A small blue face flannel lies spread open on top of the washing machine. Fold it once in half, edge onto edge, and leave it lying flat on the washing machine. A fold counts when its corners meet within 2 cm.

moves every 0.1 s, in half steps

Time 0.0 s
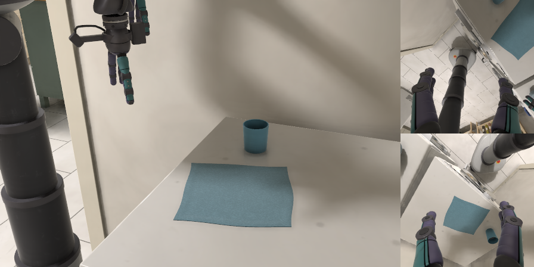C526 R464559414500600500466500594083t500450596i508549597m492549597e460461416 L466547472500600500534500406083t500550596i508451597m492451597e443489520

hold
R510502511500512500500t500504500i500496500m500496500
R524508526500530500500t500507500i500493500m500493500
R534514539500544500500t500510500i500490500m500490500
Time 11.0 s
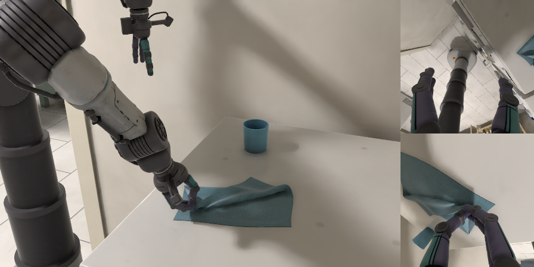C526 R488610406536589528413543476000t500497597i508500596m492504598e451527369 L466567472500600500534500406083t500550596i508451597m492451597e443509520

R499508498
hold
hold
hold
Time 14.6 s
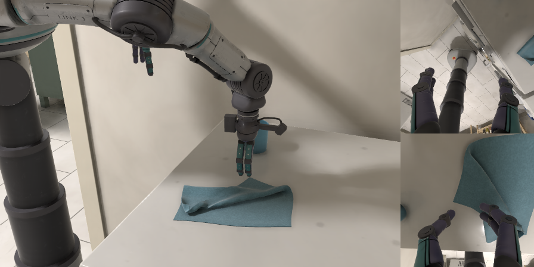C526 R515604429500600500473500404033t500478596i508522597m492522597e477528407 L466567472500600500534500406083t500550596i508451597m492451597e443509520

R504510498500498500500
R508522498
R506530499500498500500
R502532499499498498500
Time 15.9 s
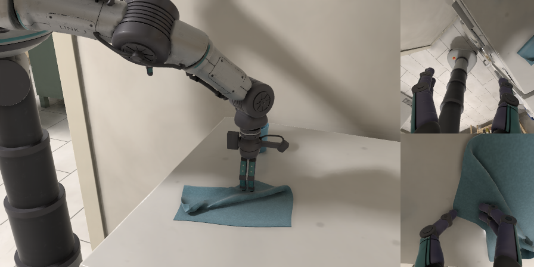C526 R517613428500600501474501403027t500481596i508520596m492520596e476536410 L466567472500600500534500406083t500550596i508451597m492451597e443509520

R497504493t500505500i500496501m500496501
R497504493t500505500i500496501m500496501
R498504492t500506500i500496501m500496501
R497504495t500506500i500496501m500495500
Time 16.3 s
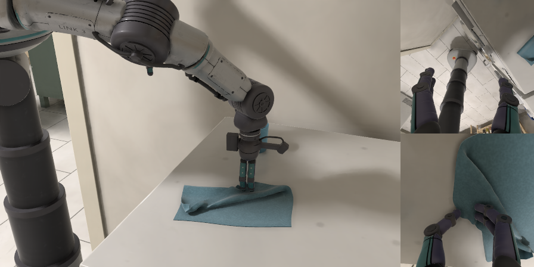C526 R516613426500600501474501403017t500486596i508514596m492514597e476535409 L466567472500600500534500406083t500550596i508451597m492451597e443509520

R497504495t500506500i500496501m500495500
R499504494t500506499i500496500m500495500
R497504493t500506499i500496500m500496500
R497504493t500505500i500496501m500496501
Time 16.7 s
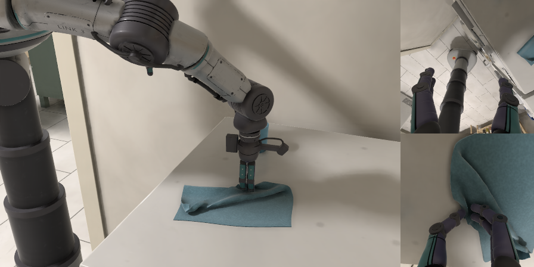C526 R516613425500600501474501403005t500493596i508509596m492509596e476535408 L466567472500600500534500406083t500550596i508451597m492451597e443509520

R498502496t500504500i500497501m500496500
R498500496t500504500i500497501m500496500
R499500498t500506500i500496500m500495500
R499498498i500495500m500495500
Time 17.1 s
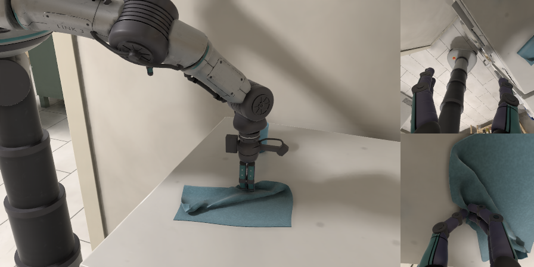C526 R516612424500600501474501403000t500495597i508506597m492506597e476535407 L466567472500600500534500406083t500550596i508451597m492451597e443509520

R499492498498500501500t500502499i500495500m500494500
R501486497497498499500i500494499m500493499
R502474495499488498500i500493499m500492499
R502464490501476497500t500504498m500495498
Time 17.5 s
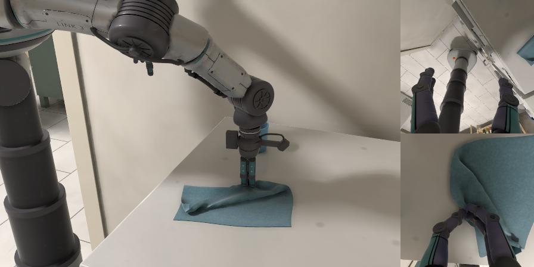C526 R516609424501600500478501402000t500493598i508503598m492503598e476532405 L466567472500600500534500406083t500550596i508451597m492451597e443509520

R503460483505468496500t500509496i500495498m500494497
R505460478505462496500t500513494i500493496m500492495
R508464474505460496500
R509470473506460493500
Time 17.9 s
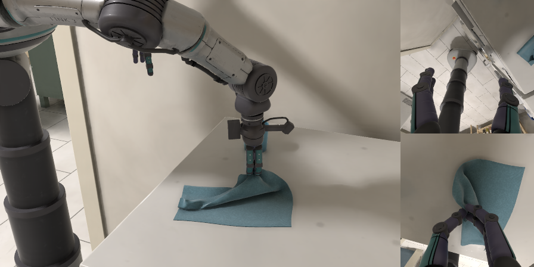C526 R517601419503600504505504400000t500494597i508503597m492501597e474526398 L466567472500600500534500406083t500550596i508451597m492451597e443509520

R509476472505462491500
R507484472503468492500m500493497
R506492484503480496500
R502496495
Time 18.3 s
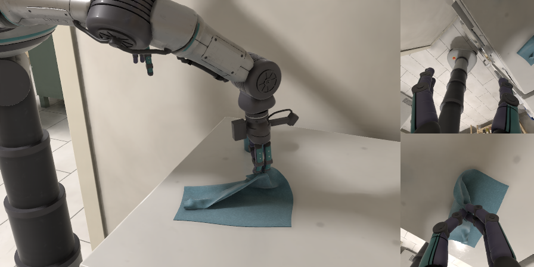C526 R519598414507599508527506404000t500494597i508503597m492501597e472525393 L466567472500600500534500406083t500550596i508451597m492451597e443509520

hold
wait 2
R500500500
hold
hold
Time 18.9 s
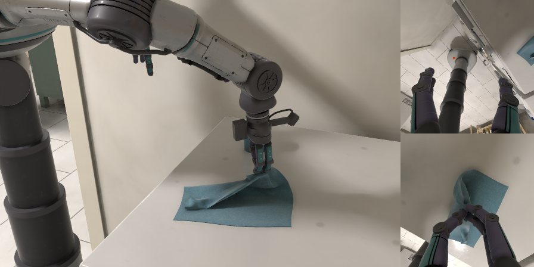C526 R519597414507599508528506404000t500494597i508503597m492501597e472526393 L466567472500600500534500406083t500550596i508451597m492451597e443509520

R503498492503490496500
R505498482506478490500
R508500474509468487500
R510504469510462484500
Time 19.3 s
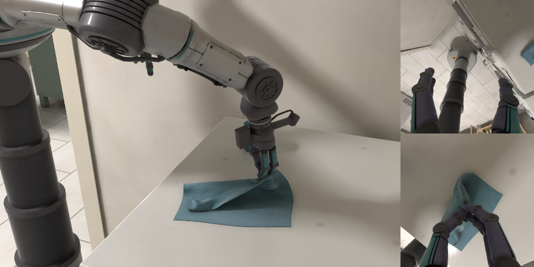C526 R521597410512598515546508412000t500494597i508503597m492501597e470527390 L466567472500600500534500406083t500550596i508451597m492451597e443509520

R510512466511458481500
R510518466512456479500
R510524469511454477500
R509530472509454476500
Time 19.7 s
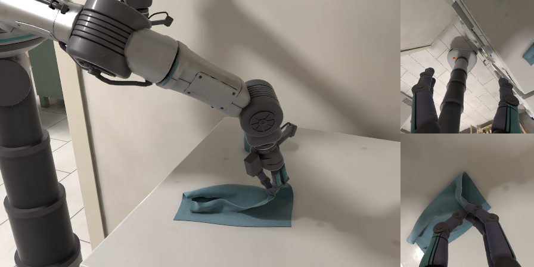C526 R523602403519594529573506432000t500495597i508503597m492500597e467533386 L466567472500600500534500406083t500550596i508451597m492451597e443509520

R507536477507456477500
R507536483505460478500
R507530492505472482500
R502526495506488488500e495544513
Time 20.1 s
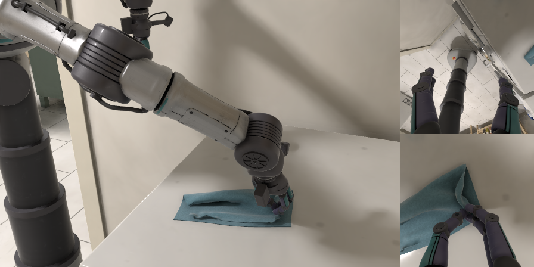C526 R525609401525589538588496452000t500495597i508503597m492500597e467542389 L466567472500600500534500406083t500550596i508451597m492451597e443509520

R497518495
R497508495
hold
hold
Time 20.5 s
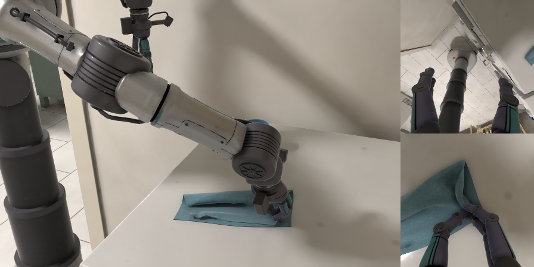C526 R525611400526588539588496452000t500495597i508503597m492500597e466546390 L466567472500600500534500406083t500550596i508451597m492451597e443509520

R505492497496498497500
R511486495490496494500
R513490494488496493500
R513496496487496491500
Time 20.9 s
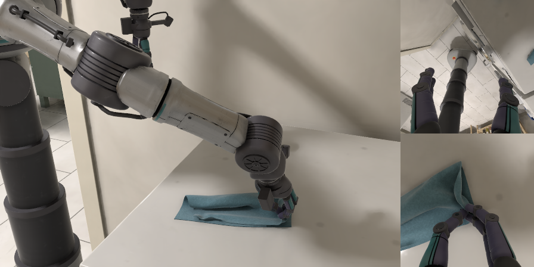C526 R527609398528590534589489455000t500495597i508503597m492500597e466544389 L466567472500600500534500406083t500550596i508451597m492451597e443509520

R513504496487496491500
R511510495488496494500
R506508495492498497500
hold
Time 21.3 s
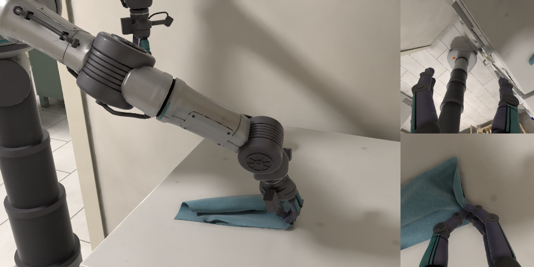C526 R529611398531591528589482458000t500495597i508503597m492500597e467545392 L466567472500600500534500406083t500550596i508451597m492451597e443509520

R500500500
hold
hold
R493496503502502504500
R486494509503506507500
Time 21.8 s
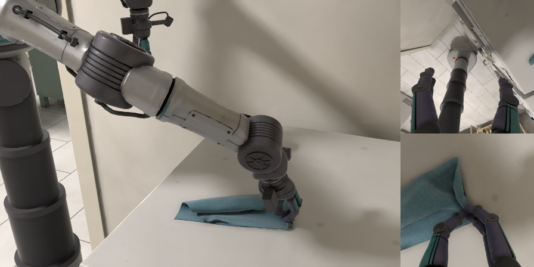C526 R528610398530591528589484457000t500495597i508503597m492500597e467545391 L466567472500600500534500406083t500550596i508451597m492451597e443509520

R481492511506508508500
R479494512507508510500
R479498512505510511500
R479500512505510511500
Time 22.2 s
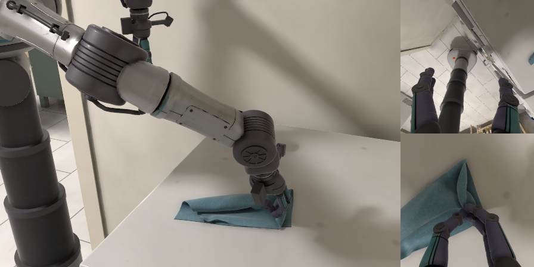C526 R524610401525592530586493450000t500495597i508503597m492500597e465542387 L466567472500600500534500406083t500550596i508451597m492451597e443509520

R481502511505508511500
R483504510502506510500
R489502505
R496500502501502502500
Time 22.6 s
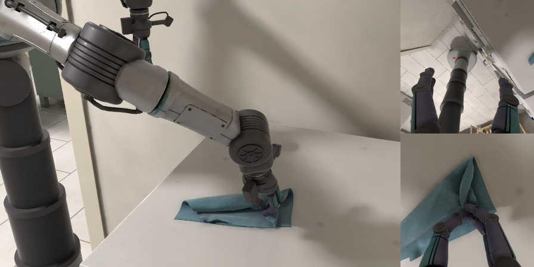C526 R521610402521593531585498447000t500495597i508503597m492500597e465541385 L466567472500600500534500406083t500550596i508451597m492451597e443509520

hold
hold
R502488499499500498500
R506480495496498497500
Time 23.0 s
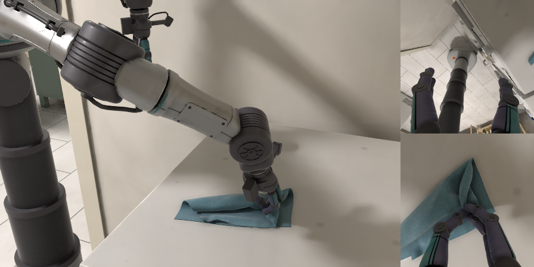C526 R521609402522593531584498446000t500495597i508503597m492500597e465540385 L466567472500600500534500406083t500550596i508451597m492451597e443509520

R512480492494498496500
R516482492492498497500
R520488491492498497500
R523492489495498498500
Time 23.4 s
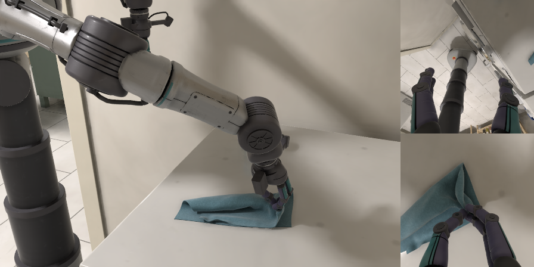C526 R525606400524594526585493448000t500495597i508503597m492500597e466539386 L466567472500600500534500406083t500550596i508451597m492451597e443509520

R527498487495496498500
R525502488495498498500
R514502493
R504502498497500499500
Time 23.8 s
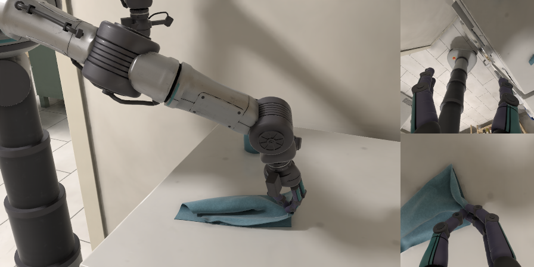C526 R529606398524594524586491449000t500495597i508503597m492500597e469542393 L466567472500600500534500406083t500550596i508451597m492451597e443509520

hold
hold
hold
R502502499
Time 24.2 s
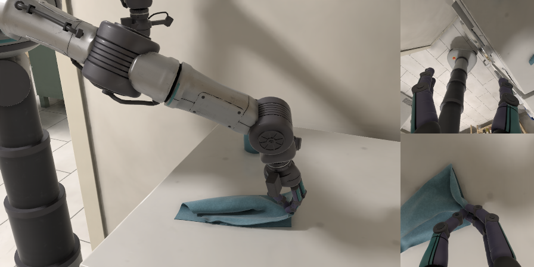C526 R529606398524594523586490449000t500495597i508503597m492500597e469542393 L466567472500600500534500406083t500550596i508451597m492451597e443509520

R503506496t500505497i500499499m500500499
R504508498501500497500t500489500i500513501m500515501
R505508497499500494500t500477499i500525500m500527500
R505506497t500474499i500526499m500529499
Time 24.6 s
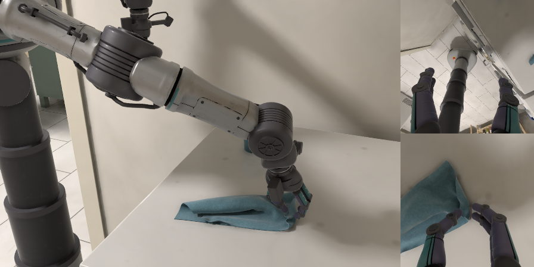C526 R530608397527594523585488450023t500482597i508517598m492516598e469544395 L466567472500600500534500406083t500550596i508451597m492451597e443509520

R504500498498500496500m500520499
R500492500500500500500t500491499i500509499
R497486499502500504500
R493478499502494504500
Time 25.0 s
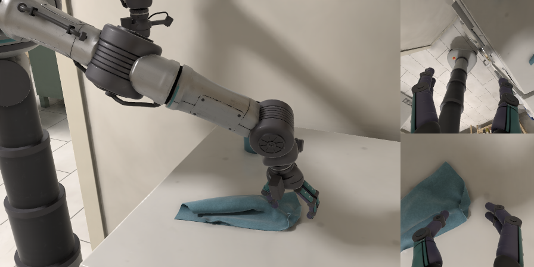C526 R530606397526594523586489450050t500469596i508530597m492530597e469543395 L466567472500600500534500406083t500550596i508451597m492451597e443509520

R485470501503488501500
R467468500504486500500
R449472500504484500500
R433478499505482502500
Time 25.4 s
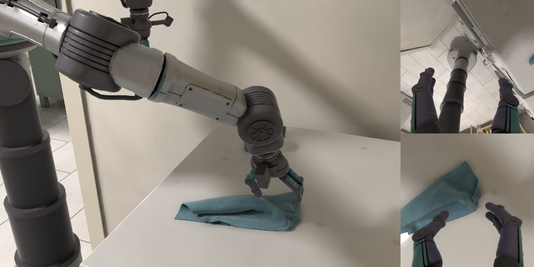C526 R524601397523593528590490458050t500469596i508530597m492530597e464536383 L466567472500600500534500406083t500550596i508451597m492451597e443509520

R421484502505482502500
R415492503504482500500
R417502502506480499500
R428510503506480499500
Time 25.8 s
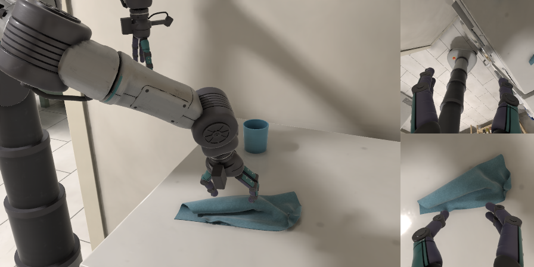C526 R504599397518592535596491473050t500469596i508530597m492530597e452530370 L466567472500600500534500406083t500550596i508451597m492451597e443509520

R442514503506482499500
R461516501506486499500
R478518500504488500500
R491512500
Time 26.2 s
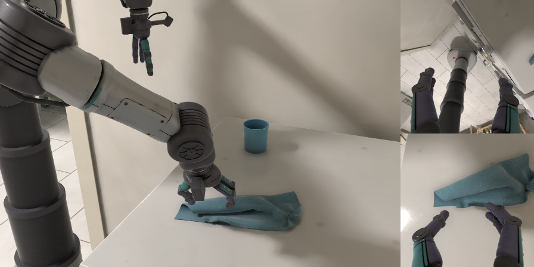C526 R497603397515590540598492482050t500469596i508530597m492530597e448530368 L466567472500600500534500406083t500550596i508451597m492451597e443509520

R496508502
R498504501500498500500
hold
hold
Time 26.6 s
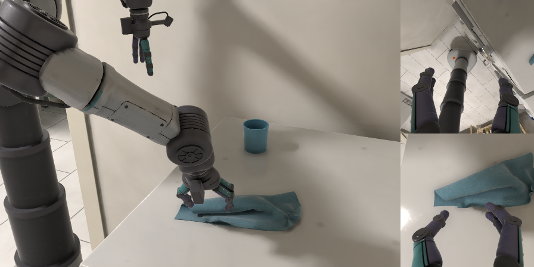C526 R497604398514590540598492483050t500469596i508530597m492530597e448530368 L466567472500600500534500406083t500550596i508451597m492451597e443509520

R500514504494502496500
R498528510487504491500
R496532515488502493500
R497528517491502495500
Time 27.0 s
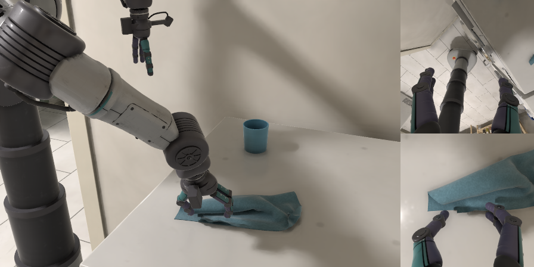C526 R496609400519592533597486482050t500469596i508530597m492530597e450532369 L466567472500600500534500406083t500550596i508451597m492451597e443509520

R500518518493502499500
R503508521495500504500
R506502526496498511500
R507496528497498517500
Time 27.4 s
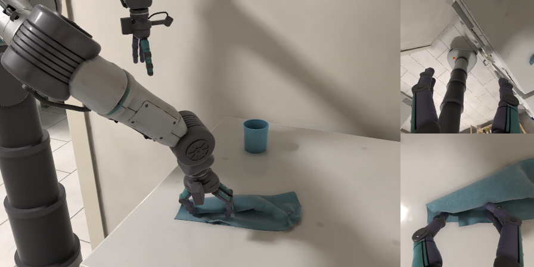C526 R497611404516594530598489483050t500469596i508530597m492530597e454533372 L466567472500600500534500406083t500550596i508451597m492451597e443509520

R507494528499498516500
R506494531502498513500
R504494531502498510500
R504494527501498506500
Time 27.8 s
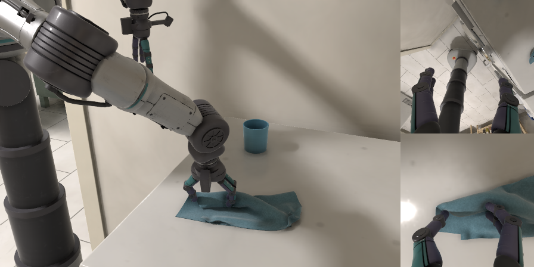C526 R498610411505595530599499485050t500469596i508530597m492530597e458534376 L466567472500600500534500406083t500550596i508451597m492451597e443509520

R503496516
hold
hold
hold
R498490496
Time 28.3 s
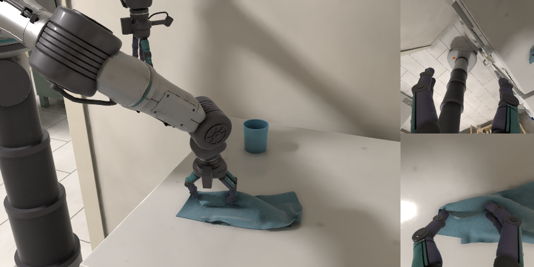C526 R498610412505595530599500485050t500469596i508530597m492530597e459534377 L466567472500600500534500406083t500550596i508451597m492451597e443509520

R499480489500502496500
R510480480499502494500
R522490472498500492500
R526502472498500492500
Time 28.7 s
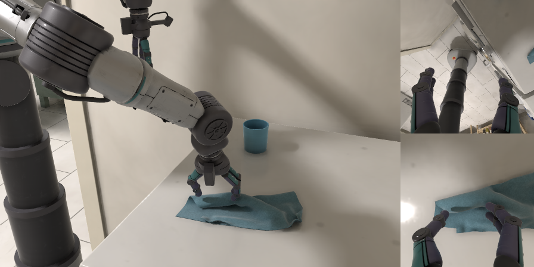C526 R501606408509595530599496484050t500469596i508530597m492530597e457533375 L466567472500600500534500406083t500550596i508451597m492451597e443509520

R525512479498502492500
R517522490499502494500
R507528501
R499520512500500500500
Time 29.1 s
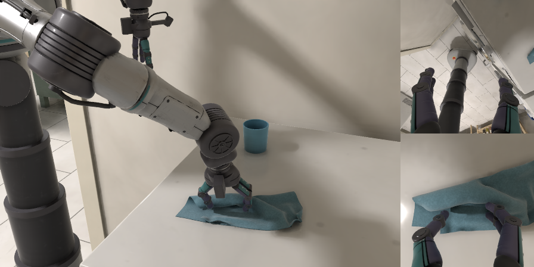C526 R505611406513595529598492483050t500469596i508530597m492530597e459535377 L466567472500600500534500406083t500550596i508451597m492451597e443509520

R494508520
R491500527501500502500
R488498530502500504500
R486498531500498504500
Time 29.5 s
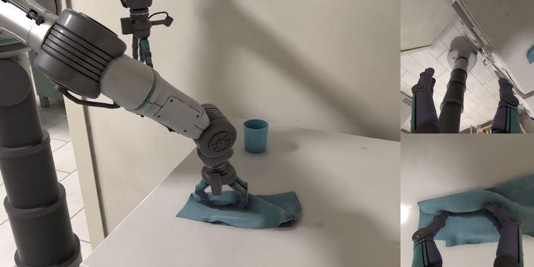C526 R503612411512595530598493483050t500469596i508530597m492530597e460535378 L466567472500600500534500406083t500550596i508451597m492451597e443509520

R488498530500498504500
R493498519
hold
hold
hold
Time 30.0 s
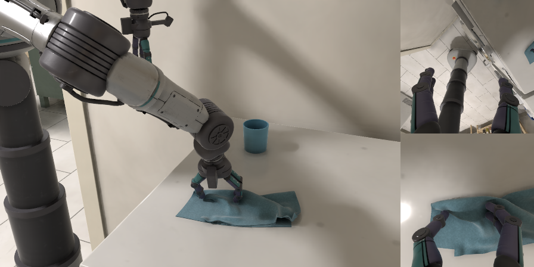C526 R501611415509595530599495484050t500469596i508530597m492530597e461535379 L466567472500600500534500406083t500550596i508451597m492451597e443509520

R494500510498500501500
R488500521496500502500e504504505
R487500524496500502500e502508504
R487502524495500503500e506506508
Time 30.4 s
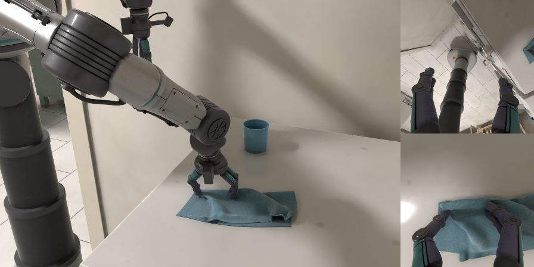C526 R499612419509596528599496484050t500469596i508530597m492530597e461536380 L466567472500600500534500406083t500550596i508451597m492451597e443509520

R487502524e510502511
R488500521496500502500
R493498512
hold
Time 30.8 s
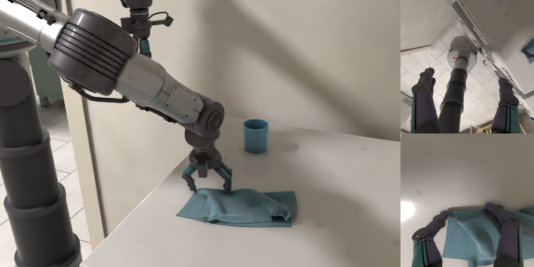C526 R497612423507596525599497485050t500469596i508530597m492530597e463536381 L466567472500600500534500406083t500550596i508451597m492451597e443509520

hold
R497482495494500501500t500502500i500499500m500498500
R497466488490500502500t500506500i500495500m500495500
R496464473488500503500t500509500i500492500m500492500
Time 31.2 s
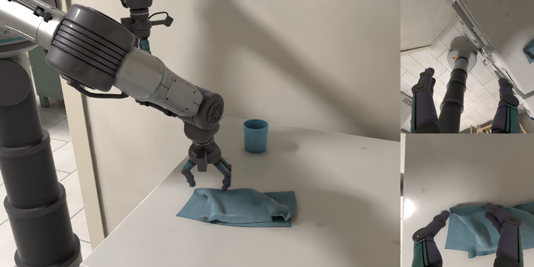C526 R497608421506597522599497485047t500471596i508529597m492529597e462534380 L466567472500600500534500406083t500550596i508451597m492451597e443509520

R494470459487500504500t500511500i500489500m500489500
R491478449485500505500t500502500i500498500m500498500
R491484444485500505500t500507499i500494499m500494499
R490492447485500505500t500502500i500498500m500498500
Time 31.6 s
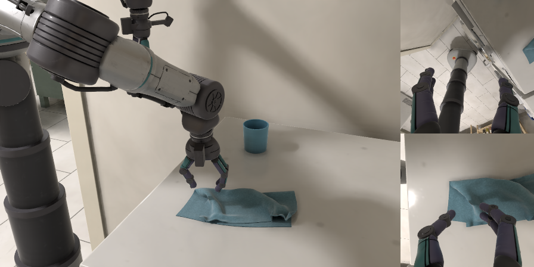C526 R495603411503599511599498485032t500478596i508522597m492522597e458530375 L466567472500600500534500406083t500550596i508451597m492451597e443509520

R492500455487500504500t500501500i500499500m500499500
R495504467487500504500t500505499i500496499m500496499
R498504481488500503500t500501500i500499500m500499500
R498504492t500502500i500498500m500498500
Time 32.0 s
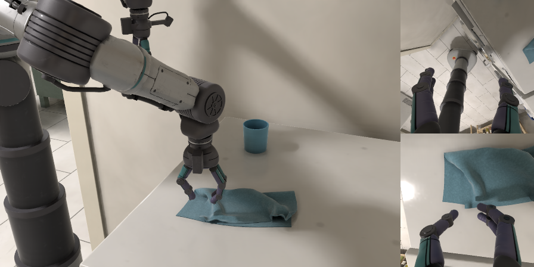C526 R494604403500600501599500485024t500483595i508518596m492518596e457530374 L466567472500600500534500406083t500550596i508451597m492451597e443509520

R499506498498500501500t500505499i500495499m500495499
Rt500501500i500499500m500499500
Rt500499500
Rt500497501
hold
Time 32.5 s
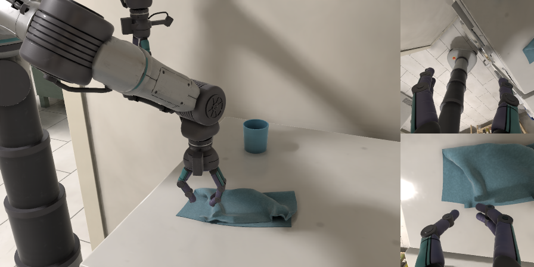C526 R494605403500600500599500485022t500483596i508517596m492517596e458530375 L466567472500600500534500406083t500550596i508451597m492451597e443509520

R500500500499498498500
R499500498504484494500
R496500497507470488500
R496502495508462485500
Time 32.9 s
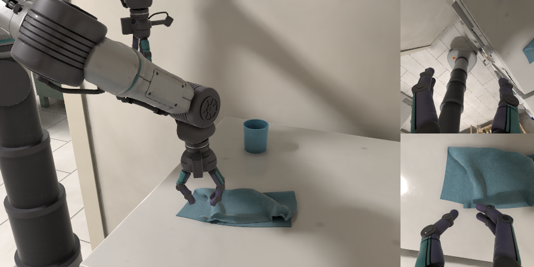C526 R494605402506600504600494500024t500482596i508517596m492517596e456530373 L466567472500600500534500406083t500550596i508451597m492451597e443509520

R496504495507458483500
R496506495507456481500
R498508496506456480500
R496512497505456478500
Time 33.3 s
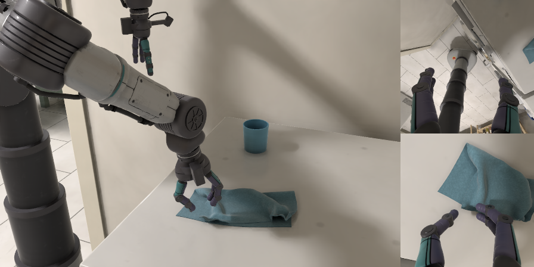C526 R494606402517598513593479532024t500482596i508517596m492517596e452530370 L466567472500600500534500406083t500550596i508451597m492451597e443509520

R496514497503458479500
R499514498501460479500
R499514498499466480500
R499516498500480487500
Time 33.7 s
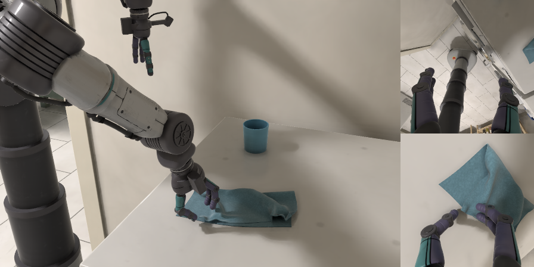C526 R493610401527594520576466555024t500482596i508517596m492517596e450530369 L466567472500600500534500406083t500550596i508451597m492451597e443509520

R498516501
R498510501
hold
hold
R503502501t500503500i500497500m500497500
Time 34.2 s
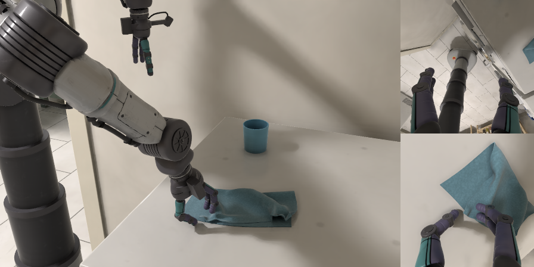C526 R493611401528594520576465556023t500483596i508517596m492517596e450531369 L466567472500600500534500406083t500550596i508451597m492451597e443509520

R503504501t500505500i500496500m500496500
R504504503i500496500m500496500
R504504503t500504500i500496500m500496500
Rt500504500i500496500m500496500
